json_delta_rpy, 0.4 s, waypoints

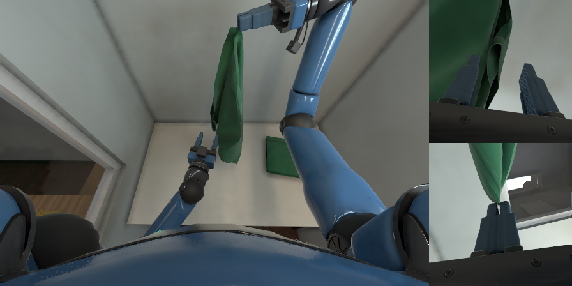R 535 -68 802, -17 97 -18, -99 -17 0, 3. L 455 22 445, 97 -22 -8, 22 98 0, 52. Base. Head 0 57. Camera 101 -1 956, 54 0 -84, 0 -100 0

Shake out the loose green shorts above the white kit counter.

{"right": {"position": {"x": -0.8, "y": 0.6, "z": 0.9}, "rotation": {"roll": 0.4, "pitch": 0.3, "yaw": -0.3}, "grip": 0.05}, "left": {"position": {"x": -0.8, "y": 0.8, "z": 0.0}, "rotation": {"roll": 0.0, "pitch": 0.0, "yaw": -0.1}, "grip": 0.65}, "base": {"forward": 0.1, "left": 0.0, "turn_left": 0.0}, "head": {"pan": -0.1, "tilt": 0.0}}
